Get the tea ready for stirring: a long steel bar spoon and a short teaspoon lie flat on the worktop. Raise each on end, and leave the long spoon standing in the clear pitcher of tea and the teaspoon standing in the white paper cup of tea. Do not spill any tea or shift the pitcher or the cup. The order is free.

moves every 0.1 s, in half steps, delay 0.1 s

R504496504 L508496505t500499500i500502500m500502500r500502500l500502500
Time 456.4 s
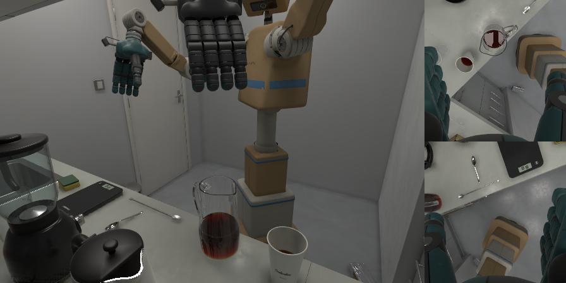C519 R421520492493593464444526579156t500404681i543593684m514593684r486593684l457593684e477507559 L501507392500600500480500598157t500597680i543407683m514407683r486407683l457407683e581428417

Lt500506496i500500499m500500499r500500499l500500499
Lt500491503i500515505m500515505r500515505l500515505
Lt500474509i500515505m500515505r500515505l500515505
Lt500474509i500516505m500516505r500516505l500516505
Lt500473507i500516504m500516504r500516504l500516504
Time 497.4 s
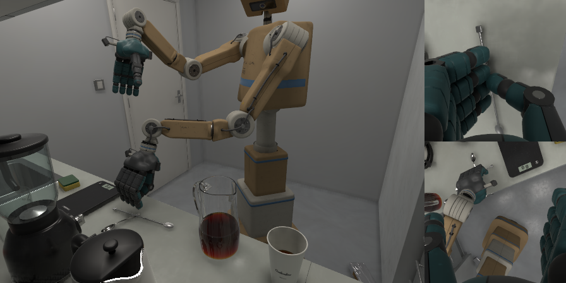C519 R421520492493593464444526579156t500404681i543593684m514593684r486593684l457593684e477507559 L429615441472591469551542576000t500500675i543482683m514482683r486482683l457482683e531558470

L572508503496512496500
L564510504496512496500
L546514504496512496500
L526512503498510498500
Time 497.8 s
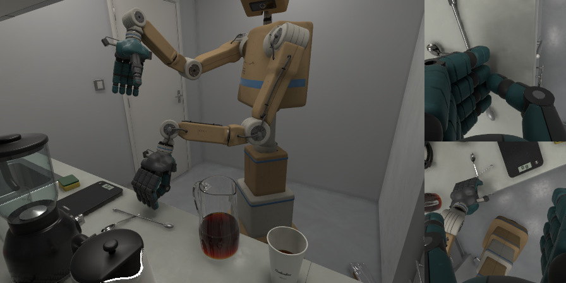C519 R421520492493593464444526579156t500404681i543593684m514593684r486593684l457593684e477507559 L443617441471591469558542569000t500500675i543482683m514482683r486482683l457482683e545565472

L510504501
hold
hold
hold
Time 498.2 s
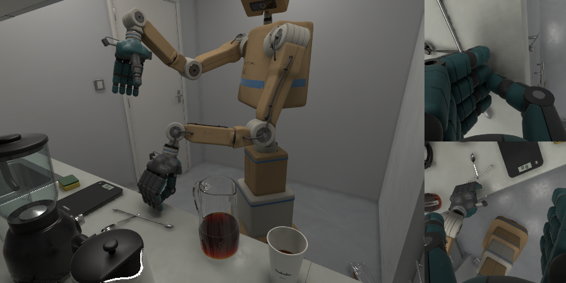C519 R421520492493593464444526579156t500404681i543593684m514593684r486593684l457593684e477507559 L446619441471591470562542566000t500500675i543482683m514482683r486482683l457482683e549567472

Lt500487490i500493500m500493500r500493500l500493500
Lt500488490
Lt500489490i500493499m500493499r500493499l500493499
Li500492500m500492500r500492500l500492500
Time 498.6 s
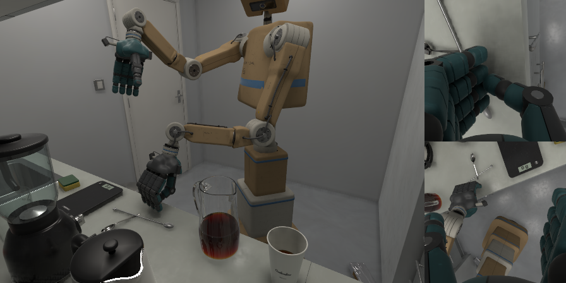C519 R421520492493593464444526579156t500404681i543593684m514593684r486593684l457593684e477507559 L446619441471591470562542567000t500493670i543477683m514477683r486477683l457477683e549566472

Li500491500m500491500r500491500l500491500
Li500490500m500490500r500490500l500490500
Li500492500m500492500r500492500l500492500
hold
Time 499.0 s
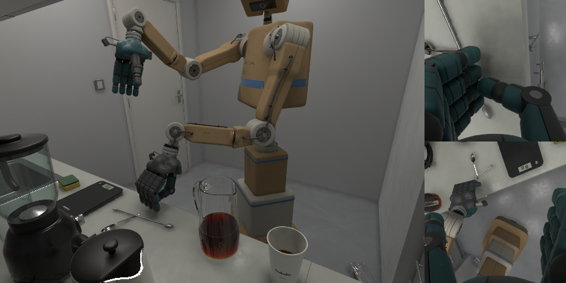C519 R421520492493593464444526579156t500404681i543593684m514593684r486593684l457593684e477507559 L446619441471591470562542567000t500488665i543466683m514466683r486466683l457466683e549566472

hold
hold
L504508504
L504518504
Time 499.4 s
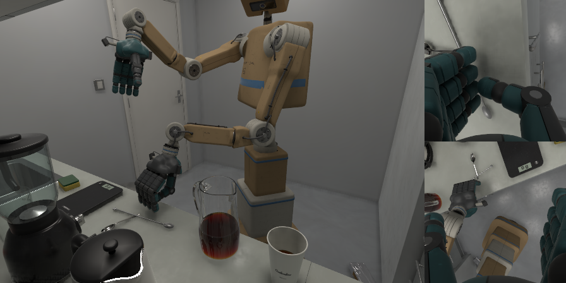C519 R421520492493593464444526579156t500404681i543593684m514593684r486593684l457593684e477507559 L446619441471591470562542567000t500488664i543463683m514463683r486463683l457463683e549566472

L504522504
L502520502
L502516500
L500510498
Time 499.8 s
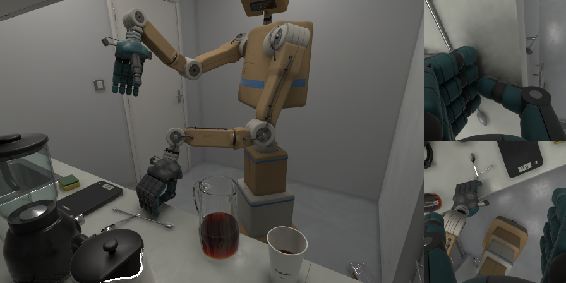C519 R421520492493593464444526579156t500404681i543593684m514593684r486593684l457593684e477507559 L446625441471591470562542567000t500488664i543463683m514463683r486463683l457463683e549567473

L494502495
L491498491
L487496485
L486494483
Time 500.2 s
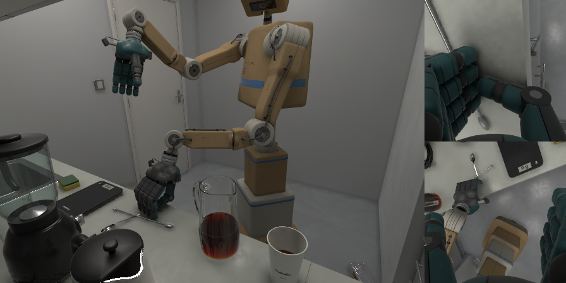C519 R421520492493593464444526579156t500404681i543593684m514593684r486593684l457593684e477507559 L445626439471591470562542567000t500488664i543463683m514463683r486463683l457463683e547566472

L484494482
L484494482
L484494482
L485492485
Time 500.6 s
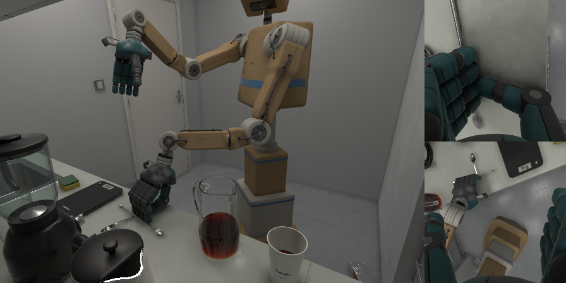C519 R421520492493593464444526579156t500404681i543593684m514593684r486593684l457593684e477507559 L440626434471591470562542567000t500488664i543463683m514463683r486463683l457463683e543564468

L485492485502500502500
L486490483504500504500
L486492483
L486492483502500504500
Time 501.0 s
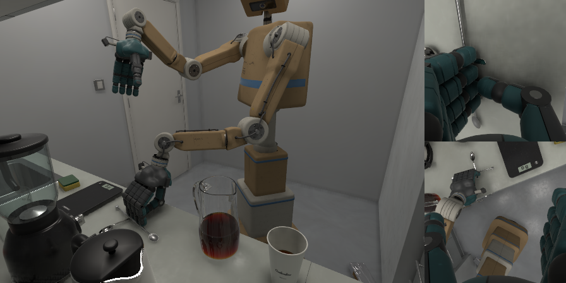C519 R421520492493593464444526579156t500404681i543593684m514593684r486593684l457593684e477507559 L437626430470591471561542567000t500488664i543463683m514463683r486463683l457463683e540561464

L485490487502500504500
L489492487502500504500
L489492487502500502500
L491492489502500502500
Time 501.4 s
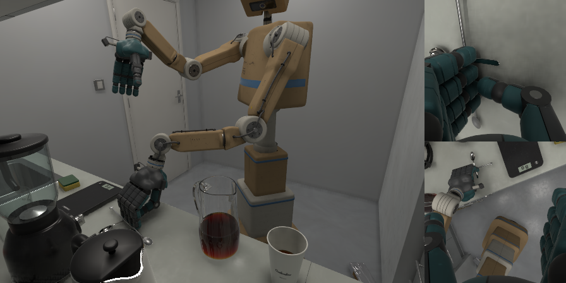C519 R421520492493593464444526579156t500404681i543593684m514593684r486593684l457593684e477507559 L433625427468591473560542568000t500488664i543463683m514463683r486463683l457463683e538559461

L491490491
L497494494502500502500
L498494498
hold
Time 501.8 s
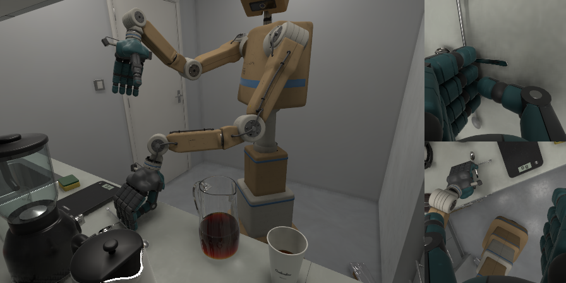C519 R421520492493593464444526579156t500404681i543593684m514593684r486593684l457593684e477507559 L431624424467591474560542569000t500488664i543463683m514463683r486463683l457463683e536557458

hold
hold
hold
hold
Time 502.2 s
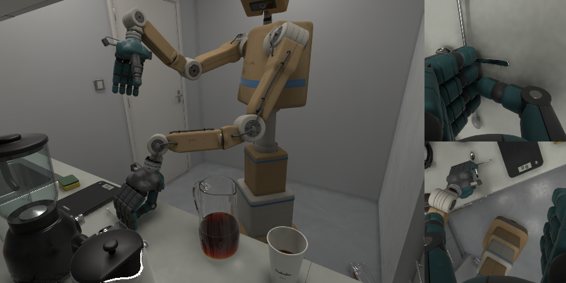C519 R421520492493593464444526579156t500404681i543593684m514593684r486593684l457593684e477507559 L431624424466591474559542569000t500488664i543463683m514463683r486463683l457463683e536557458

hold
L503480510
L502462520
L483452530
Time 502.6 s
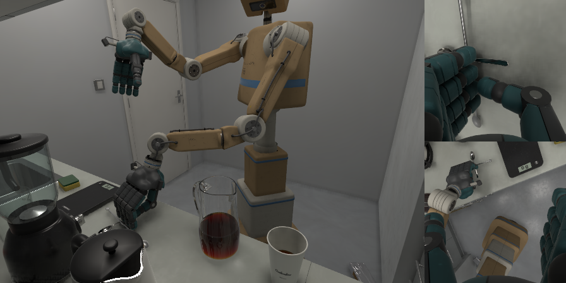C519 R421520492493593464444526579156t500404681i543593684m514593684r486593684l457593684e477507559 L431622426466590474559542569000t500488664i543463683m514463683r486463683l457463683e536558458

L462454539
L442460539500500500500
L434472536498500502500
L431482531
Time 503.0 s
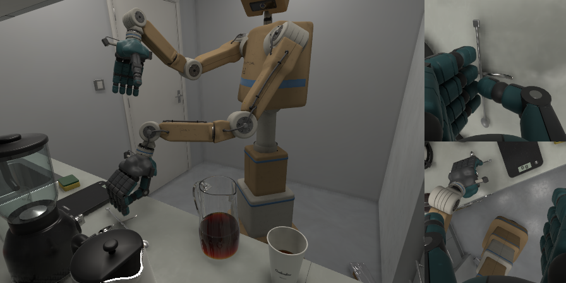C519 R421520492493593464444526579156t500404681i543593684m514593684r486593684l457593684e477507559 L422614432466590474559542569000t500488664i543463683m514463683r486463683l457463683e529555462

L433490530
L446496521500500502500
L466500515
L487500509
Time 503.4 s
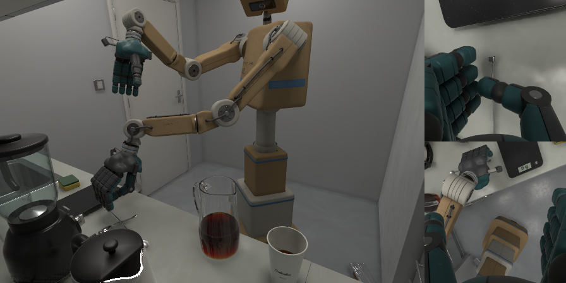C519 R421520492493593464444526579156t500404681i543593684m514593684r486593684l457593684e477507559 L408613437466590473559543568000t500488664i543463683m514463683r486463683l457463683e515544466

hold
hold
hold
Lt500509507
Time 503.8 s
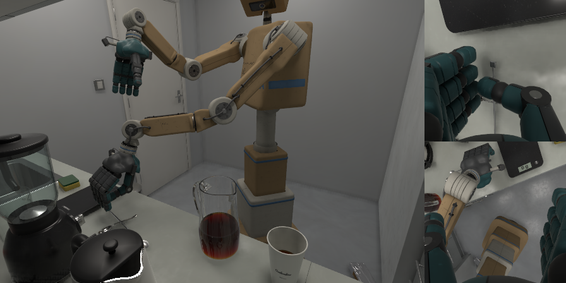C519 R421520492493593464444526579156t500404681i543593684m514593684r486593684l457593684e477507559 L407614438465590473559543568000t500488664i543463683m514463683r486463683l457463683e513542467

Lt500519512
hold
Lt500513508
hold
